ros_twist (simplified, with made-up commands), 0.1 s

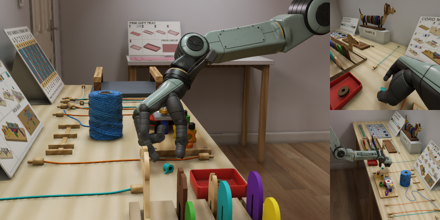R 576 367 43, -24 43 -87, 88 48 -1, 21, tips 19 28 149, 20 84 150, 8 52 89, -13 48 79. Camera 514 1228 318, 7 -97 -21, -100 -8 1

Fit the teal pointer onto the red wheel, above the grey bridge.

twist: {linear: {x: -0.001, y: -0.007, z: 0.000}, angular: {x: 0.05, y: 0.05, z: 0.35}}
gripper: {position: 0.021}
thumb: {thumb_x: 0.000, thumb_y: 0.000, thumb_z: 0.000}
index: {index_x: 0.000, index_y: 0.000, index_z: 0.000}
middle: {middle_x: 0.000, middle_y: 0.000, middle_z: 0.000}
ring: {ring_x: 0.000, ring_y: 0.000, ring_z: 0.000}
